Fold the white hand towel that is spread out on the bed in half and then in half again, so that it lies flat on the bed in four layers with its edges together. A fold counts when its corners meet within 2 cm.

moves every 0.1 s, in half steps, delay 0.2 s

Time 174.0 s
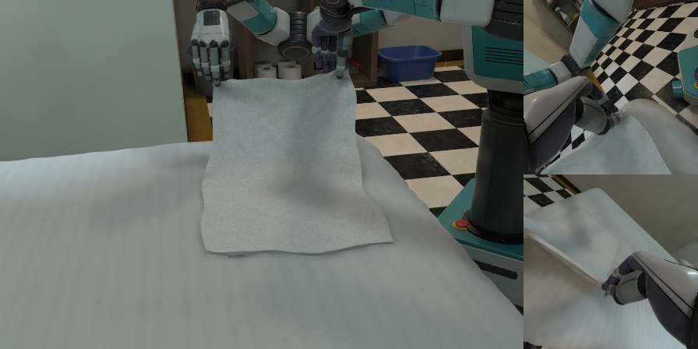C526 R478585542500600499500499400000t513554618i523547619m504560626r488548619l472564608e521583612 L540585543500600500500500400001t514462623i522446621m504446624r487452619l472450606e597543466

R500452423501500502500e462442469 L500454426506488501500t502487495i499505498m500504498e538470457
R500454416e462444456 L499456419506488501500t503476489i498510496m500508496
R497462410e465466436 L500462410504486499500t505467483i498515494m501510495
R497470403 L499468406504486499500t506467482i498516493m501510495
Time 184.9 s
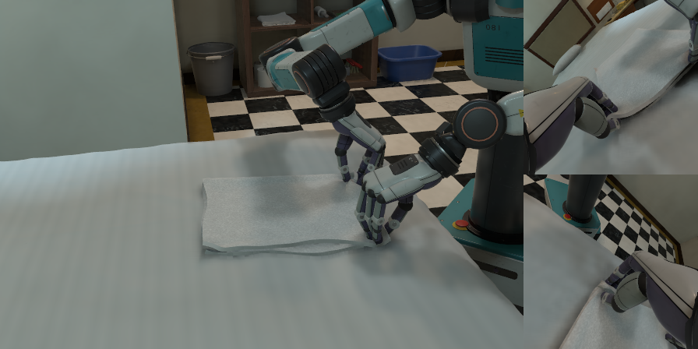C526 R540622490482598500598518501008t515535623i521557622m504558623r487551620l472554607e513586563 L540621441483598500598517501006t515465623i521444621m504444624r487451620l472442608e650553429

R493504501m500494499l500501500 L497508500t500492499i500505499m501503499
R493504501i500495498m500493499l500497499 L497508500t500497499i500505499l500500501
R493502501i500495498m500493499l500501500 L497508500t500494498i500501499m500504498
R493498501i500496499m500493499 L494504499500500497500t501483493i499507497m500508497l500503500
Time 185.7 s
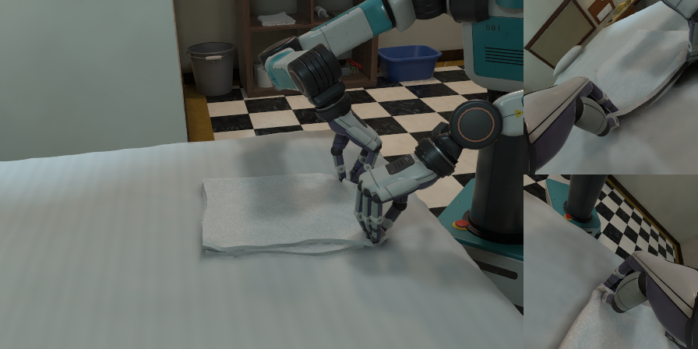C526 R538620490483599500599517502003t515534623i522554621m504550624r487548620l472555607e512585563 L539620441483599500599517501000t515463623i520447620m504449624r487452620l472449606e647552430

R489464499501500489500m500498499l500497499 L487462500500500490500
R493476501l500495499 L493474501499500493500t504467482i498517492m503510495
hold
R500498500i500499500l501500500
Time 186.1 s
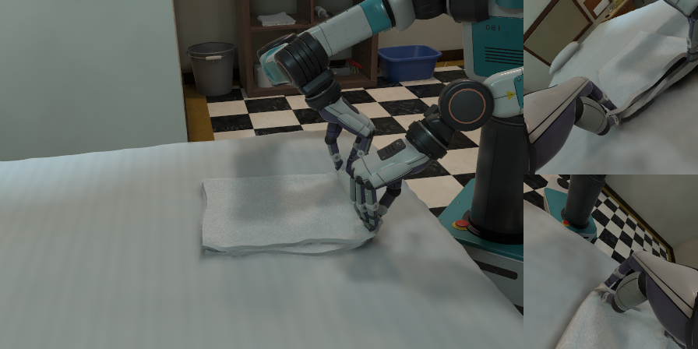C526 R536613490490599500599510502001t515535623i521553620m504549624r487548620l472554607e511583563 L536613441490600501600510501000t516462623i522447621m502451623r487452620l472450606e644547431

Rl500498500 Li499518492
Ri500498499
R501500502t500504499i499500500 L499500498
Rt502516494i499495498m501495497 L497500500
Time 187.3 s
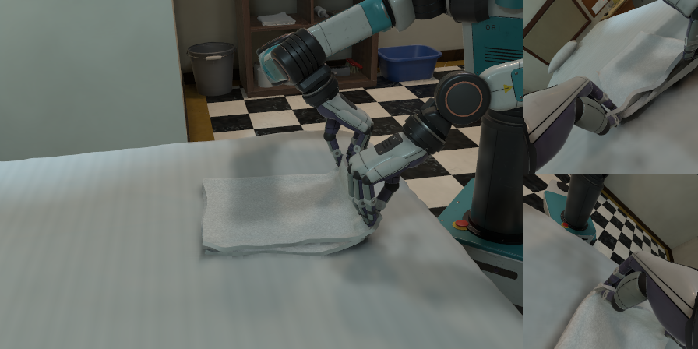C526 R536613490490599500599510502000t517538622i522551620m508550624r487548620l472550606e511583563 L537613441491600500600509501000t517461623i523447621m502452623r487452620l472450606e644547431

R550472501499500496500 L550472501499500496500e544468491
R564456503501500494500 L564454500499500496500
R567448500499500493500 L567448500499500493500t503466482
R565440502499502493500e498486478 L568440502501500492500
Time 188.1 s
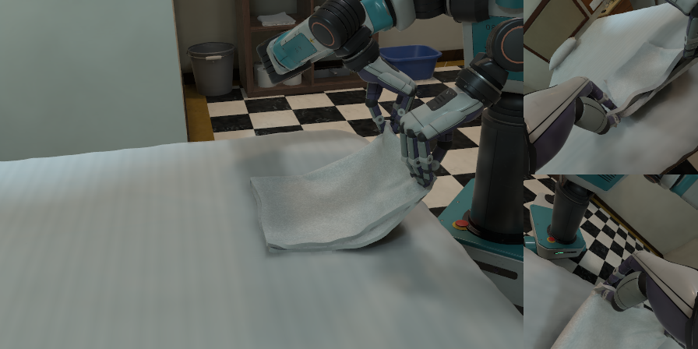C526 R558594490498600500600502501000t517538622i522552620m508550624r487548620l472550606e511580555 L559595441498600499600502502000t517461623i523446621m502452623r487452620l472450606e664534429

R506490501500500497500
hold
hold
R501498502
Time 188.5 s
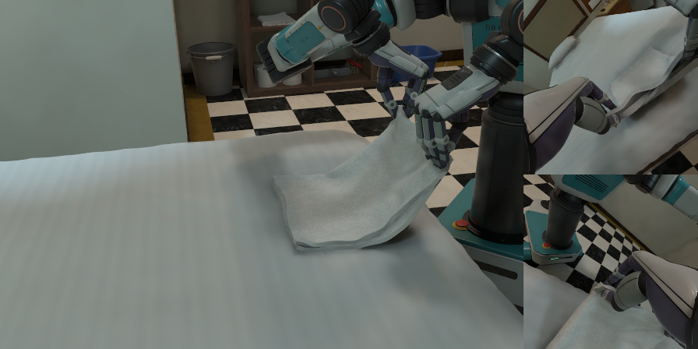C526 R560591490500600500600500501000t517538622i522552620m508550624r487548620l472550606e511579554 L561591441500600500600500502000t517461623i523446621m502452623r487452620l472450606e666532429

hold
R496498501 L497498500
R466496499500508497500 L479496499500498500500e477492503
R432494498499516493500 L456494499e454488506
R410496500500520490500 L437494501499496498500
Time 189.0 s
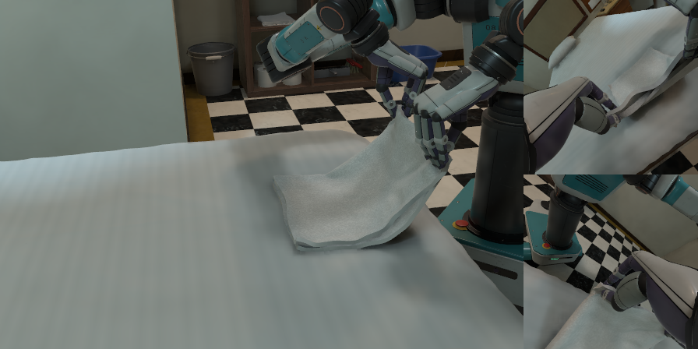C526 R557590490501600500600499499000t517538622i522552620m508550624r487548620l472550606e511578555 L560591441500600500600500502000t517461623i523447621m502452623r487452620l472450606e664532429

R403500500498522488500 L426498500497494500500
R402514499498522488500 L418514496498494501500
R406530498498520491500 L415532496500494500500
R413546497499518493500 L416546498500494500500
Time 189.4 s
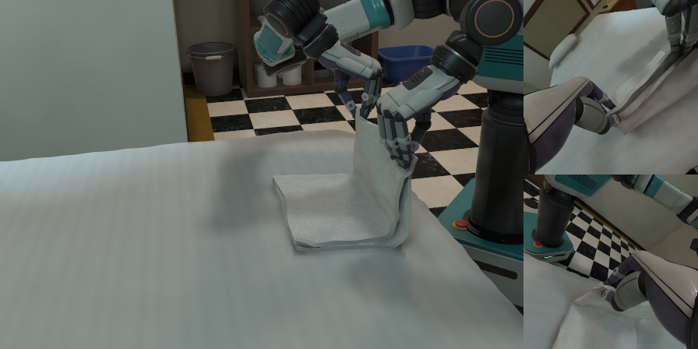C526 R537591490510600498598490482000t517538622i522552620m508550624r487548620l472550606e509578564 L544591441500600500600500506000t517461623i523447621m502452623r487452620l472450606e648532432

R420556499498518494500 L419554498e420534525
R429566500497516492500 L428564496500496503500e426540526
R434570501498516494500 L435570498498496501500e433546528
R444562501498514497500 L446566500498496501500
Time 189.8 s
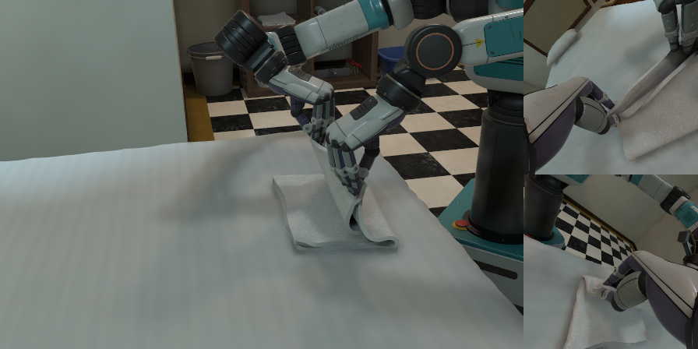C526 R521601489515599496595484471000t516538622i522552620m508550624r487548620l472550606e510580568 L528601441501600500600499508000t517461623i523447621m502452623r487452620l472450606e634538435

R454550501498510497500 L456552499
R467536501498508497500 L468538498498498501500
R477528500499506498500 L478528497498498501500
R487512500 L489512499498498501500
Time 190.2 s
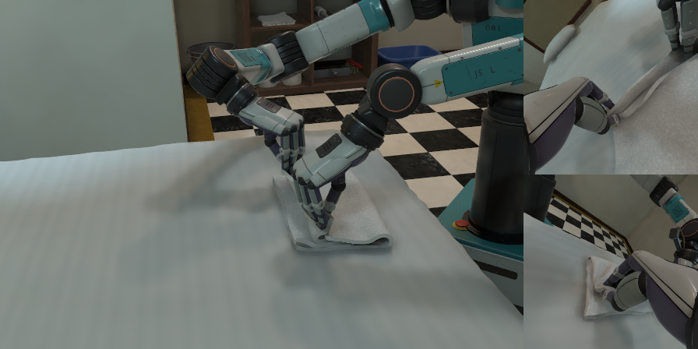C526 R509615489519598492590479463000t516538622i522552620m508550624r487549620l472550606e511584569 L516615440501600500599499511000t517461623i523447621m502452623r487452620l472450606e620549442

R496502501e498492501
hold
L500500500
Rr501498499
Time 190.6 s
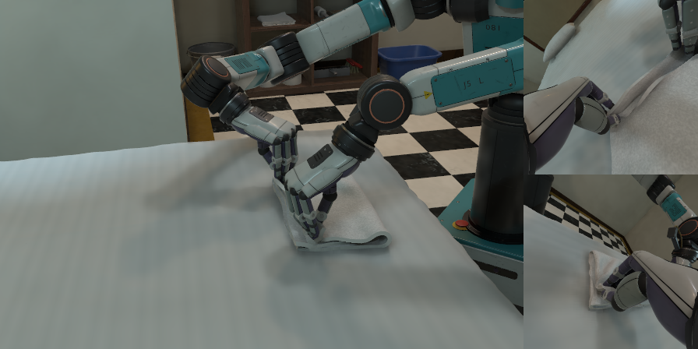C526 R507617489519598492590479462000t516538622i522552620m508550624r487550621l472550606e511583569 L514617440501600500599500512000t517461623i523447621m502452623r487452620l472450606e618550444

hold
Rt503529485m497489494 Lt503467482l500499500
R497498502t501518491i498494498m496497497r499506501l498507501 L499498496t501479489i498509497m502501498r500493501l498493502
R494496502t499496498i499512502m496512499r500515501l498517502 L497496492t499503497i499490502m501485501r499480501l498482502
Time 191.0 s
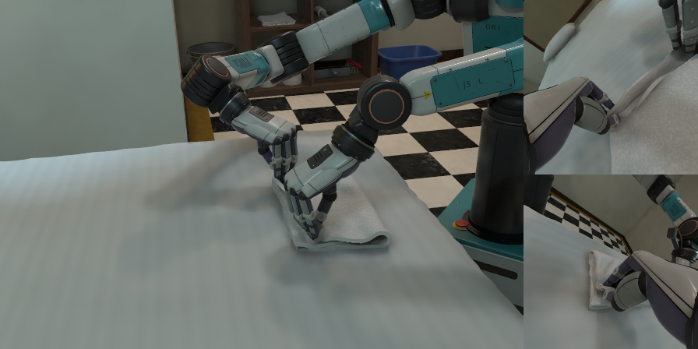C526 R508617489519598492590479462000t516538622i522552620m508550624r487550621l472550606e511584569 L514617440501600500599500512000t517461623i523447621m502452623r487452620l472450606e618551444

R494496502t499480500i500523502m499524499r499524499l500526501 L493496495t498520499i499482502m500474500r500476500l499475501
R494496502t500476501i499522502m499525499r501522498 L493496498t498524499i499476502m501478499r500477499
R493496501i499518500m500516499r501514498 L493496498i498481500m501488498r501487499
R494494499t500492500i499508500m499507499r501506499l502507499 L494494499t500509500i499490499m501492499r501493499l502493499
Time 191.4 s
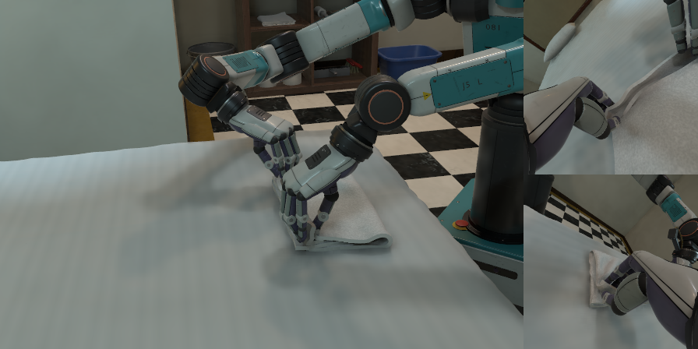C526 R506616489519598492590479462031t515524622i522571623m505571623r486572621l471573608e511583569 L513617439501600500599499512030t515475622i522430624m503429624r487428620l470427608e617551444

R494488499i500503500m500502500 L494488502t500502500i500498499
R494478499t500501500 L493478501i500501500
R497458500 L497458500
R501440502 L502438499
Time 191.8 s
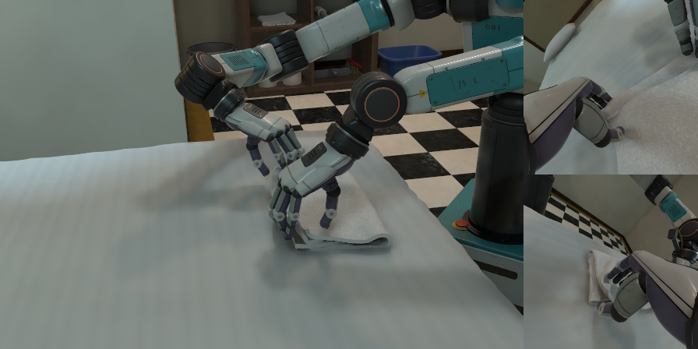C526 R505615489519598492590479462047t515516622i521578623m504578623r487578620l472580607e511583568 L512615439501600500599499512047t515484622i521421623m504422623r488422620l472421607e616551445

R506420511502500503500 L508418491e512454493
R511410524503500508500 L517412479e520450489
R524416543506500513500 L533418461e536460481
R533432558508500519500 L546430448e544472475
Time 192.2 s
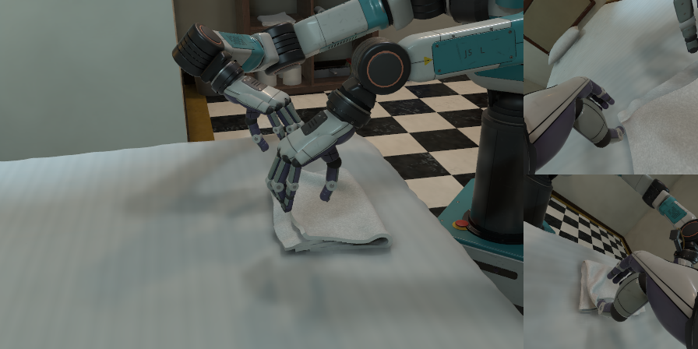C526 R506598492516598493591482461046t515517622i521578623m504578623r487578620l473580607e508576569 L513598436500600500599500512046t515483622i521422623m504422623r488421619l472420607e619542444

R535450564509500521500 L550448440501500502500e547482473
R531464562509500518500 L545464444e541488478
R520480538506500511500 L529482466
L510492490
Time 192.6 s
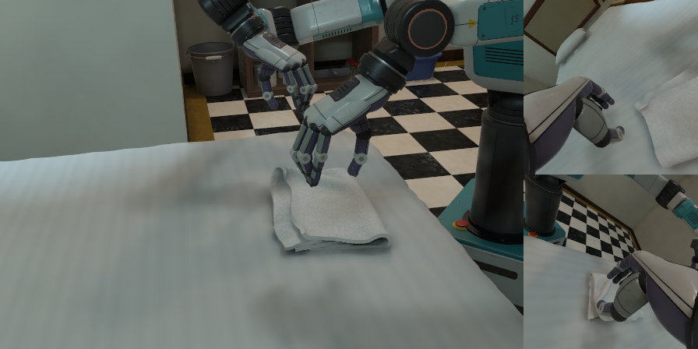C526 R511587503503600498592497461046t515517622i521578623m504578623r487578620l473580607e507571579 L522587426500600500599500512046t515483622i521422623m504422623r488421619l472420607e626538440

L500500500
R500500500
R498500497 L497500505t500498500i500502500m500501500r500502500l500502500
R485514471 L476518521t500495500i500504500m500504500r500504500l500504501
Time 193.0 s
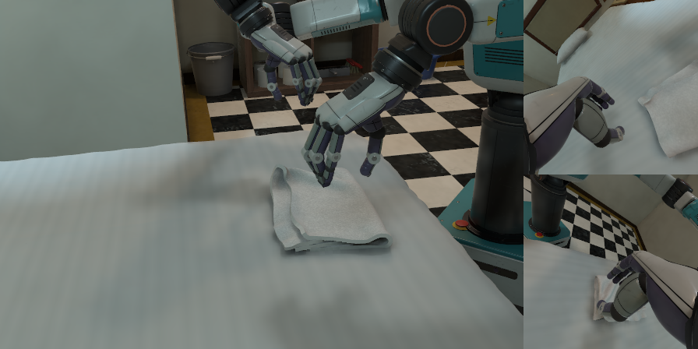C526 R513586506500600500592500461046t515517622i521578623m504578623r487578620l473580607e507569584 L524586423500600500599500512046t515483622i521422623m504422623r488421619l472420607e629537438

R471530444 L457540539t500496500
R463550435 L451560547499502498500t501493499i500505499m500502500
R466562438500500500500 L454566545t501500500i500501500
R474564452e506516457 L462568536t500498500i500502500
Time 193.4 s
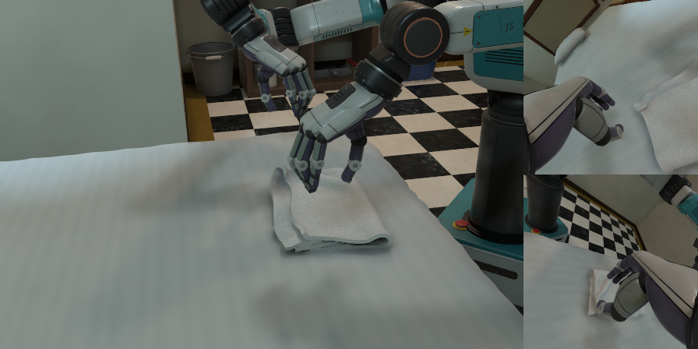C526 R508590498500600500592500461046t515517622i521578623m504578623r487578620l473580607e507571577 L518592429500600500599500512039t515479622i521426623m504425623r488425620l472424607e625539440

R481558467e504512473 L475560523t500492499i500505500m500502500
R490534485 L489532512t500499500i500501500m500500501
R498512494 L497510505t500503500i500498500m500501500
hold
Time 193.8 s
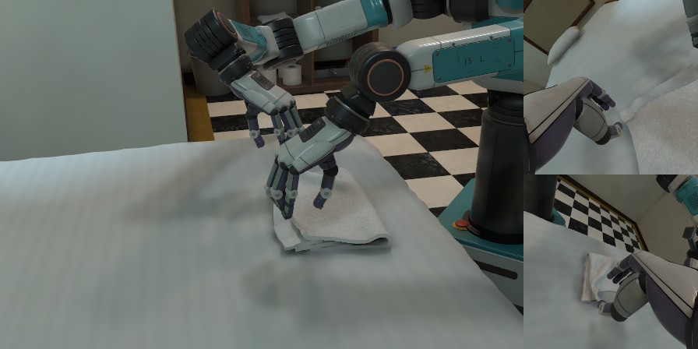C526 R503604489501600501592500461046t515517622i521578623m504578623r487578620l473580607e508576566 L511606435501600500599499511030t515473621i521430623m504426623r488425620l472424608e615548446

hold
R498514501 L499518508
R498526504 L497538515e494512505
R497528505 L495546519e491516507
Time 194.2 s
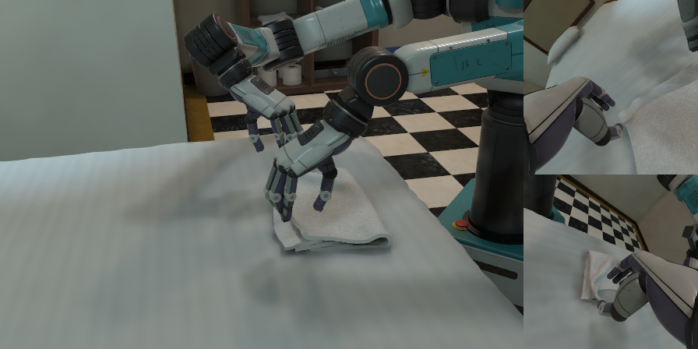C526 R503604489500600500592500461046t515517622i521578623m504578623r487578620l473580607e508576566 L511606436500600500599500511037t515479621i521427623m504426623r488425620l472424608e615548446

R492522506 L497542518e492520506
R491516507 L499534511e495518504
R489512509 L501526504e497514502
R493504508 L500512500e498508501
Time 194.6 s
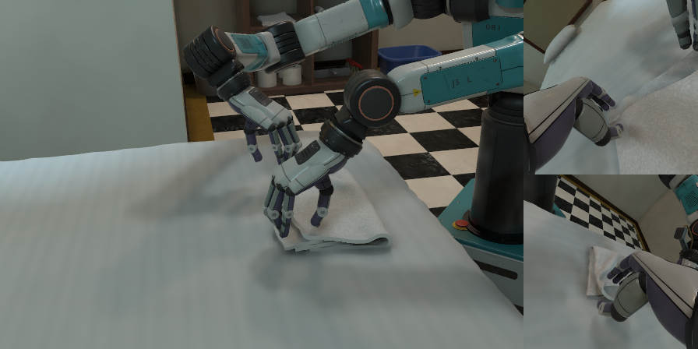C526 R502610490500600500592500461046t515517622i521578623m504578623r487578620l473580607e509577567 L510616440500600500599500511037t515479621i521427623m504426623r488425620l472424608e614552447

R498500504 Le500502500
Lt500500501
hold
hold
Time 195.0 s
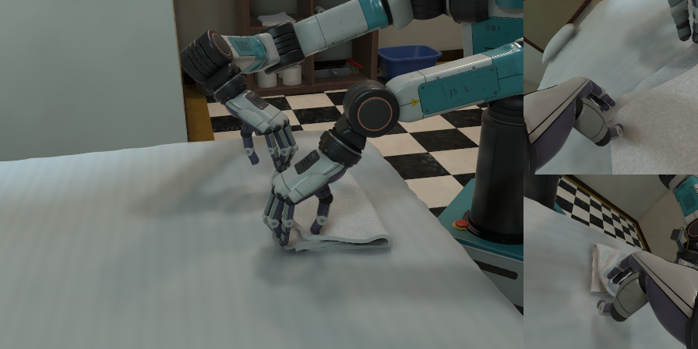C526 R500612491500600500592500461046t515517622i521578623m504578623r487578620l473580607e509578568 L510619440500600500599500511037t515479621i521427623m504426623r488425620l472424608e613554447

hold
R495504504 L503498500503500500500t500496500i500504500m500503500r500504500l500504500
R489508509 L504498502t500494500i500505500m500504500r500505500l500505500
R486510511 L504500502i500505500m500504500r500505500l500506500
R489510512 L504498502t500495500i500506500m500504500r500505500l500506500
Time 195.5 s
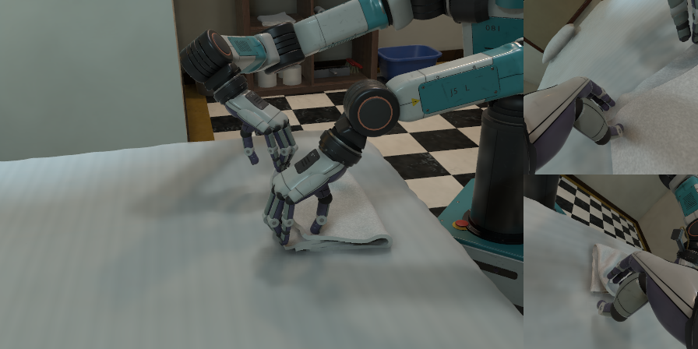C526 R500612491500600500592500461046t515517622i521578623m504578623r487578620l473580607e509578568 L510618440500600500599500511036t515478622i521427623m504427623r488426620l472425608e614554447

R490512510 Lt500495500i500505500m500504501r500505500l500506500
R489514509 L503498500t500494499i500506499m500504500r500505500l500506500
R489514509 L504500499t500494499i500506499m500505500r500505500l500505500
R491512507 L504500499t500494500i500505499m500506500r500505500l500504500
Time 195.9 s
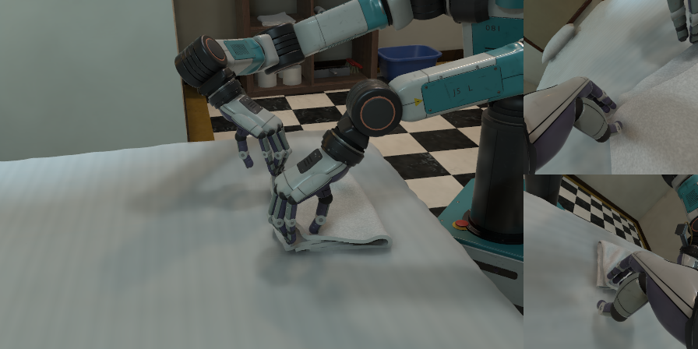C526 R497615493500600500592500461046t515517622i521578623m504578623r487578620l473580607e509579569 L510618440500600501599500511024t515473622i521434623m504432623r488433620l472433608e614553446

R494510505 L504498502i500502500r500505500l500504500
R498508504 L504498502t500495500i500501500m500505500r500505500l500504500
R500506503 Lt500494500m500506500r500505500l500504500
R498504501 L504500502t500494499i500503499r500505500l501504500
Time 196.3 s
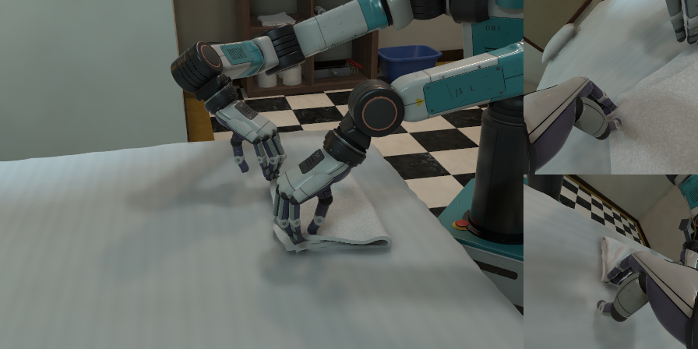C526 R495618495500600500592500461046t515517622i521578623m504578623r487578620l473580607e509579570 L511618440500600501599500511013t515467623i521440622m504438623r488439620l472439608e615553446

R498500501 L504500502t500494499i500504499m500506500r500505500l501504499
Lt500494499m500506499r500505500l500505499
L503500500i500498501m500506500r500505500
L506498501t500495500m500506500r500505500l499500500
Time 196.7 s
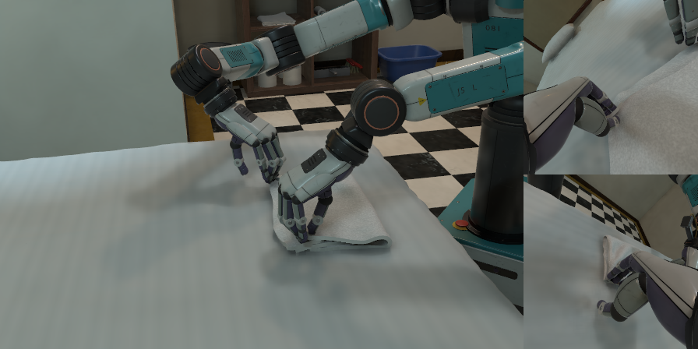C526 R495619495500600500592500461046t515517622i521578623m504578623r487578620l473580607e509580570 L512618440500600501599500511002t515462622i521443621m504445623r488446620l473445607e616553445

Lt500494499i501500500m500506499r500504500l500499500
L500496500t500493499i500504499l500502500
L499492498t500492499m501504498l501499500
L496488498t500497499i500502500l501499500
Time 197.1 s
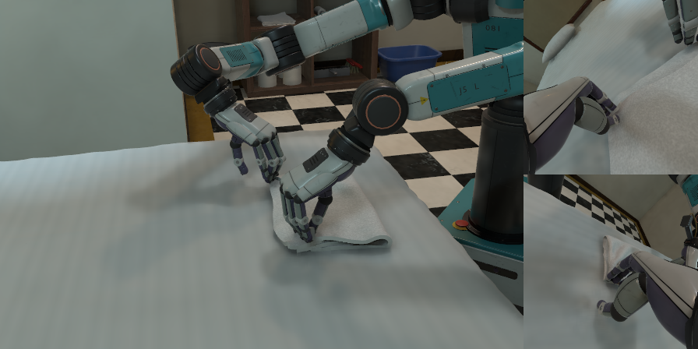C526 R495618495500600500592500461046t515517622i521578623m504578623r487578620l473580607e509580570 L513618440500600501599500511000t515460623i521441622m503448625r488451620l472446607e617552445

L492488496i500502499l500502500
L489490496i500503499l500504499
L488494494l500501500
L486498496i500498501l500502500
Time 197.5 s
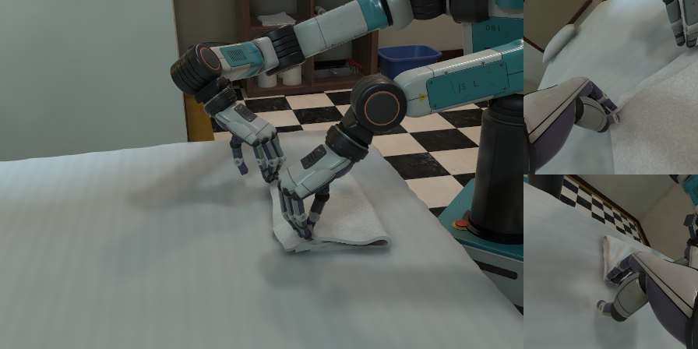C526 R495618495500600500592500461046t515517622i521578623m504578623r487578620l473580607e509580570 L512616440500600501599500511000t516460624i521442622m504448625r488452620l472446607e616552445

hold
hold
L500498500i500502500
Li500505499
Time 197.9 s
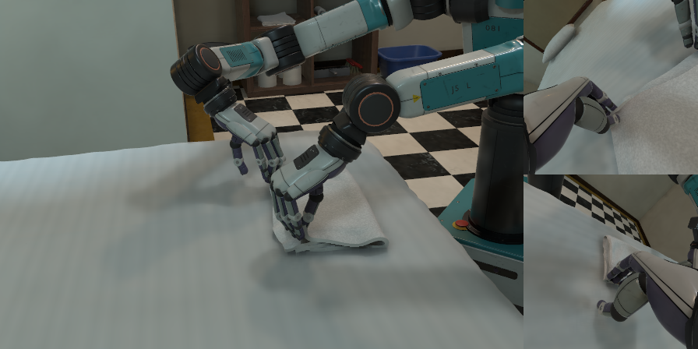C526 R495619495500600500592500461046t515517622i521578623m504578623r487578620l473580607e509580570 L509616439500600501599500511001t516460623i521441622m504448624r488452620l472450606e613553447

hold
Li500505499
Li500505499
Lt499498498i500502499m500498498r500493501l500495501
L500500500498500504500t499502498i499498500m500493498r500494499l500492501
